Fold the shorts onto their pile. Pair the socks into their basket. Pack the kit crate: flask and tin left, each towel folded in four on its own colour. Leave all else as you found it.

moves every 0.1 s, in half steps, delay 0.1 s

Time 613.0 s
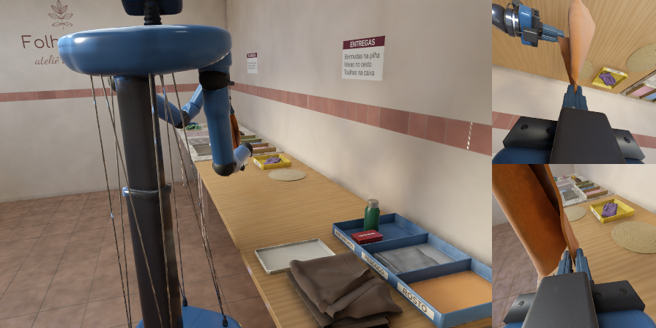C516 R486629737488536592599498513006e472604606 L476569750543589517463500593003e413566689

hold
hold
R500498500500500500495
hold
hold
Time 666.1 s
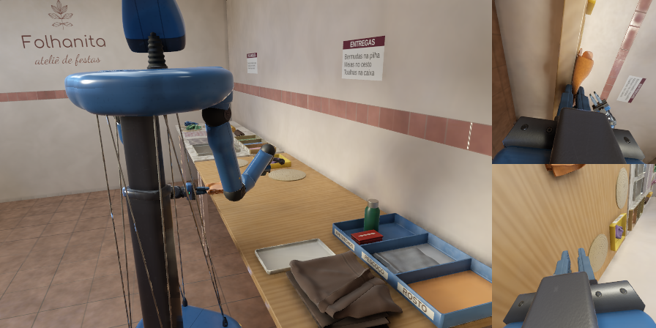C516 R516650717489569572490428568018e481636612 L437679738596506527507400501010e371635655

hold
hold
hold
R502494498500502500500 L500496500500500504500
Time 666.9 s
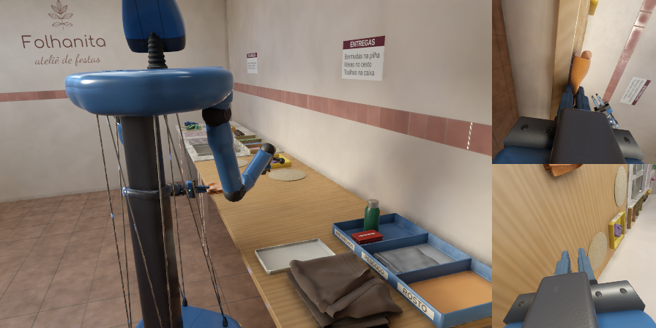C516 R516648715491568572491427568018e481636611 L437677738596512527512401502010e371636653

R503480486502506500500 L506478498495500514500
R503478486502506500500 L506474500497500514500
R503478484502506500500 L506474502497500516500
R505480484502506500500 L506474502495500516500
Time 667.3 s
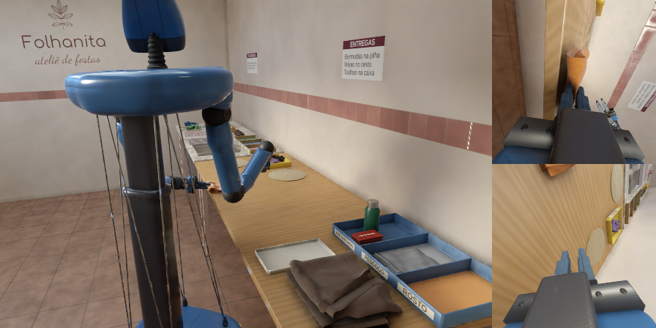C516 R517643712494567574495426567018e480636609 L439672738594523527523403505010e370637648

R505482486502506500500 L506474502495500516500
R503480488504506500500 L508476503495500516500
R503480488504506500500 L510476503497500514500
R505482486504504500500 L512474503497500514500
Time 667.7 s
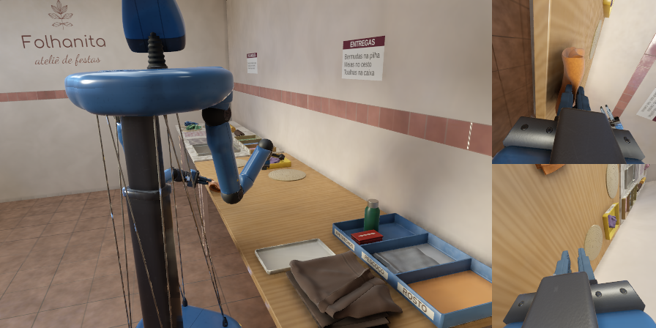C516 R517639709498566575498425566018e479637607 L440667739590535526534406509010e371637647

R503480486504504500500 L514472503495500516500
R503480484504506500500 L514470505495500516500
R505482482504506500500 L516470507495500516500
R505484482504506500500 L516470505495502516500
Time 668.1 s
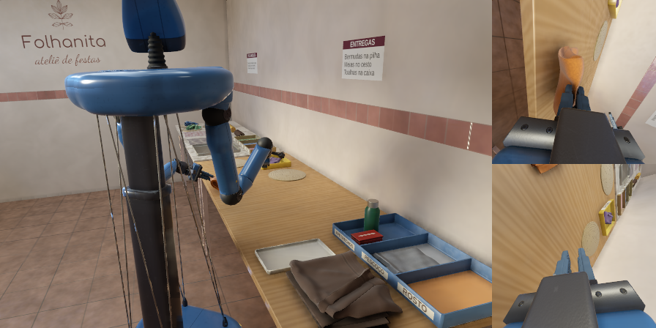C516 R518635706501563577501423563018e478637605 L443661740585546524545411512010e372637648

R505484484502506498500 L512470505497502516500
R503484484502504498500 L510470505497500516500
R503484484504504500500 L508468503495498516500
R503482484504506500500 L508466501495494514500
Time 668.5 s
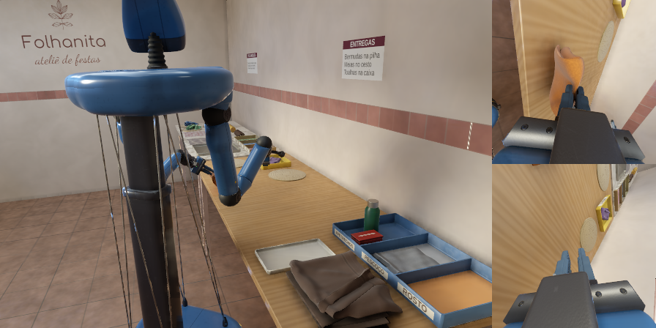C516 R519631702504562579502421561018e477638603 L446654741579557523555418515009e374635652

R503480484504506500500 L508464501497488510500
R501480484504504500500 L504464500498486506500
R499482484504504500500 L504464500498486506500
R499482484504506498500 L506466502496484506500
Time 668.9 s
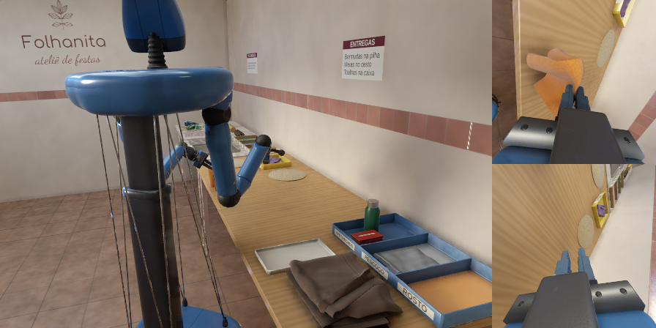C516 R520627699507559580505419559018e475638601 L448647741573563528559422522009e376635654

R499482486504506498500 L508466501496484506500
R499484486504504500500 L506464500498484506500
R499486486504504500500 L504464502497482508500
R499488488 L502466500496482508500
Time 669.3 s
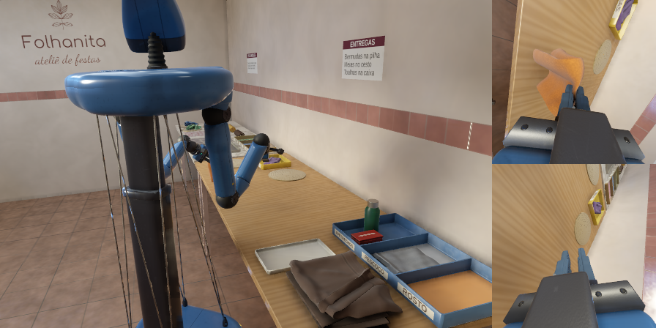C516 R520624696511556582507417556018e474638599 L449639742566567535559426531009e379634655

R501488490502502500500 L500468498496482506500
R501490490502504500500 L498472498498480504500
R501490490 L498474498500476502500
R499488490502502498500 L494472500500472500500
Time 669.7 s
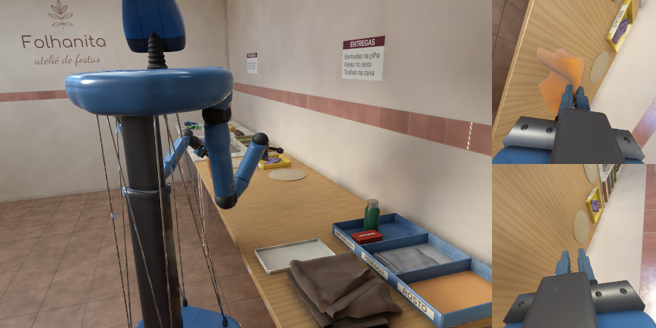C516 R520621693513555582508417555018e473638597 L449632741557570543557429542009e382633656

R499488490 L492470499500470500500
R499490488502502500500 L490470499500470500500
R499492488 L488472499500468500500
R499492490502502500500 L486474499500466500500
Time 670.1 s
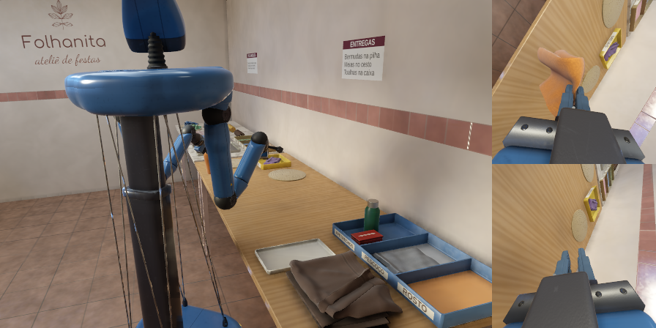C516 R519619691514554583509416553018e472638597 L447626741546570555546429553009e384633655

R499492490 L482476497500466500500
R499492490500502500500 L482476497500466500500
R499492492500502500500 L484476497500466500500
R498492494502502500500 L486478497500466500500
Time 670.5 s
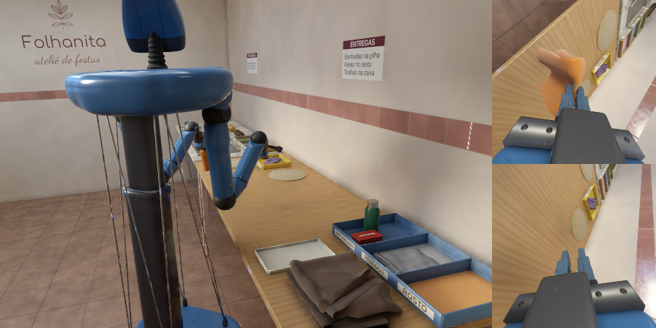C516 R519617689515553583509415553018e471639595 L443620741530570565531429563009e387633655

R501492492 L486480497500468500500
R501494492 L484482497500470500500
R498496494500502500500 L482484497500470500500
R498496496 L484486497500472500500
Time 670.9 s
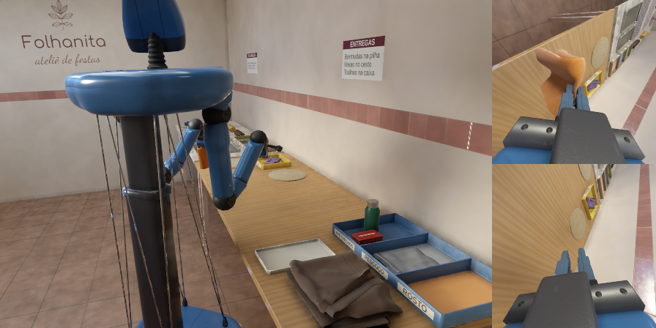C516 R519616687516553583510415552018e471639595 L440616741514570570515429568009e391631656

R498496496 L486486499500476500500
R500496494 L488488499500480500500
L488490497500484500500
L492494497500490500500
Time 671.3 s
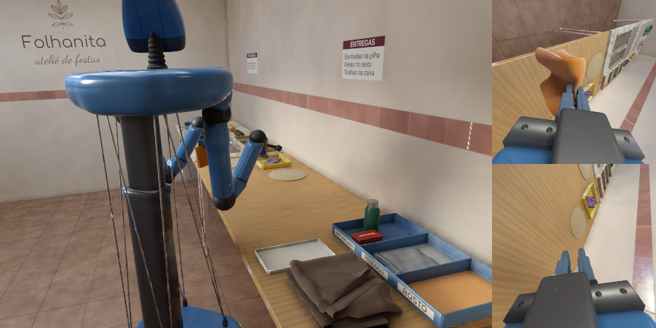C516 R519615686517553583510415552018e471639595 L437614740502570571503429570009e395630657

R500500498
L500500500
hold
hold
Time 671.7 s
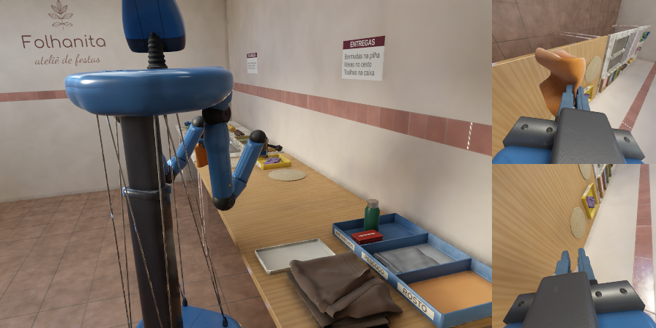C516 R519615686517553583510415552018e471639595 L436613740500570571501429570009e396629657

hold
hold
hold
hold
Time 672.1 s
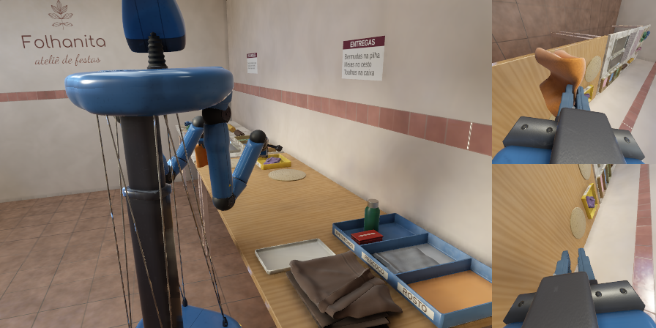C516 R519615686517553583510415552018e471639595 L436613740500570571501429570009e395629657

hold
hold
hold
hold
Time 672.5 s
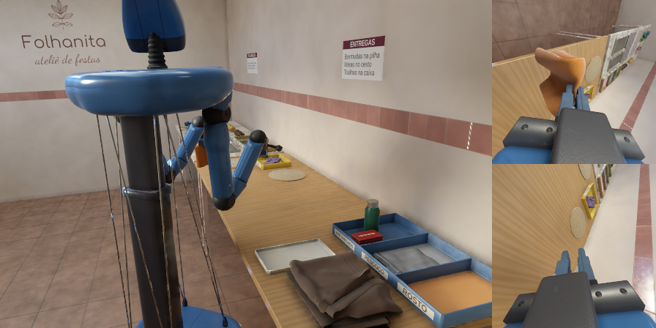C516 R519615686517553583510415552018e471639595 L436613740500570571501429570009e395629657

hold
hold
hold
hold
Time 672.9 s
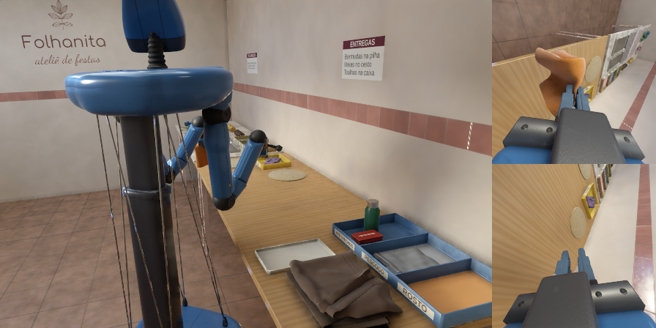C516 R519615686517553583510415552018e471639595 L436613740500570571501429570009e395629657

hold
hold
hold
hold
hold
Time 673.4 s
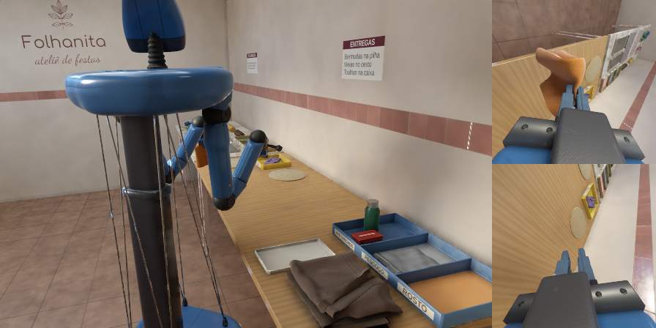C516 R519615686517553583510415552018e471639595 L436613740500570571501429570009e395629657

hold
hold
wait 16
B499499496
B496496488
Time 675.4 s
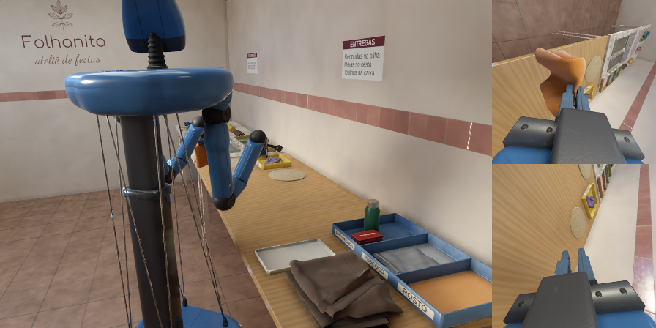C516 R519615686517553583510415552018e471639595 L436613740500570571501429570009e395629657

B492492477
R502498496502500500500 B489488467
B486484458
B483482450
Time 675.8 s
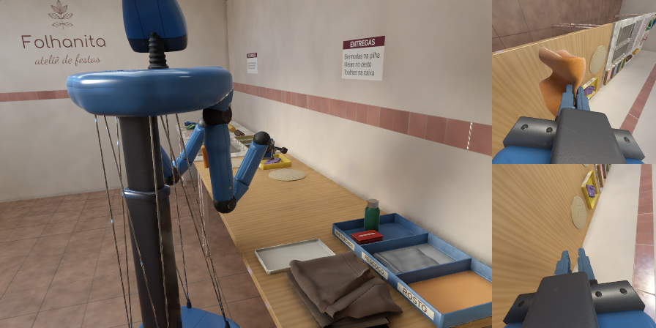C516 R531615669525552581515415550018e473639582 L454613731507570571508429570009e405629652

B480480442
B478478435
B476476430
B475475426
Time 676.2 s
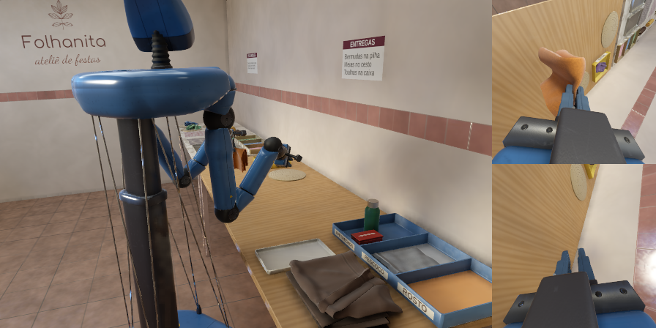C516 R549615631540552575525415546018e476639558 L486614707521570568521429567009e422629640

B473474423
B473473422
B473473422
B474474423
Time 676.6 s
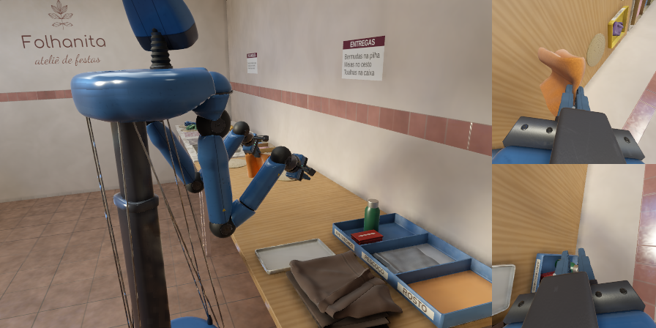C516 R560615587555552565534415540018e473639535 L514613675534570563534429561009e436629625

L498498500500502500500 B474475426
B476477431
B478478436
L498500504 B481480442
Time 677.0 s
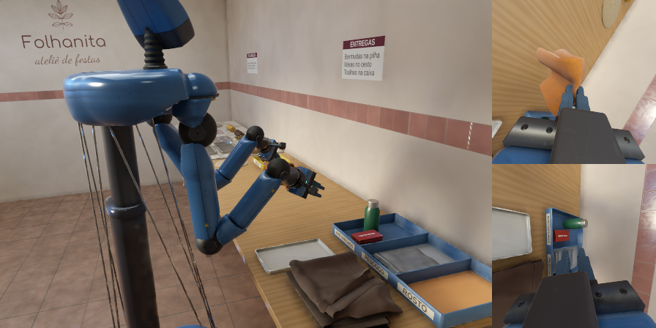C516 R561615540568552551542415531018e465639508 L536613636548570553547429551009e449629604

B484483450
B487486459
R500500504 B490489468
B493492478
